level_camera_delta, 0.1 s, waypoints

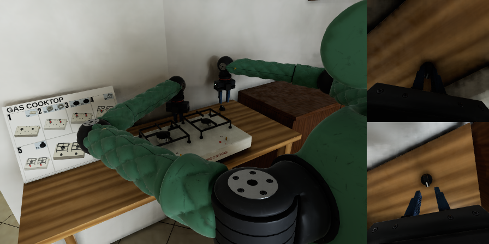R 207 543 1251, 0 100 0, 95 0 32, 34. L -51 585 1078, 0 100 -1, 95 0 -30, 17. Camera 1408, -2 47 88, 100 5 0

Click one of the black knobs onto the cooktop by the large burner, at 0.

R500500500 L500500500500499500483
